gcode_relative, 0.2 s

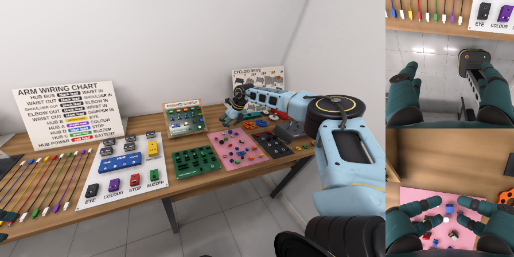R 603 -428 853, 21 2 -98, 7 -100 0, 22, tips 19 -19 109, 19 19 109, -19 19 109, -19 -19 109. L 333 359 991, 0 0 -100, 0 -100 0, 112, tips 19 66 131, 19 -66 131, -19 -66 131, -19 66 131. Base. Camera 133 -30 1302, 72 -27 -63, -35 -94 0

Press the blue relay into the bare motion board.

T1 G91 G1 X0.0 Y0.1 Z-0.3 A0.0 B0.0 C0.0 S22.3
